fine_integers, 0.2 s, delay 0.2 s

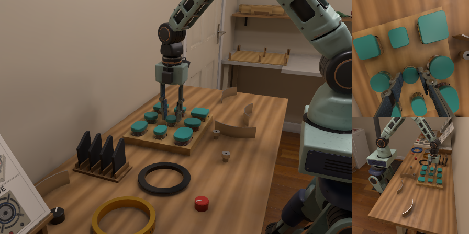R 524 -64 67, 0 0 -100, -100 -2 0, 41. Base. Camera 145 845 496, 34 -85 -41, -93 -37 0
52374,-6435,6734,-22417,21954,-23,4074,0,0,0

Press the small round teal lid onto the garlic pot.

52372,-6432,6728,-22410,21957,-12,5495,4,-3,0
